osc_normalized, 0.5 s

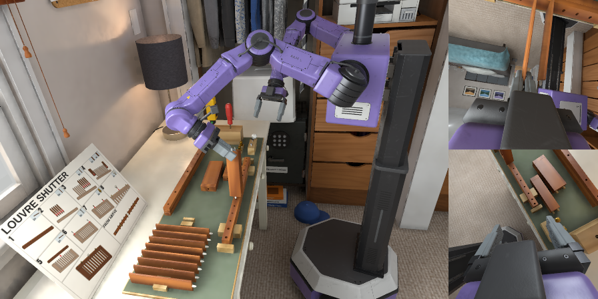R 372 78 201, 7 64 -77, 99 -12 -1, 94. L 373 447 231, -75 -17 -64, 22 -97 -1, 7. Base. Camera 5 1208 746, 40 -77 -50, -91 -41 -9

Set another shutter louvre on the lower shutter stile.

[0.000, 0.000, 0.000, 0.000, 0.000, 0.000, -1.00, 0.006, -0.016, -0.048, 0.000, 0.000, 0.000, 1.00, 0.000, 0.000, 0.000]
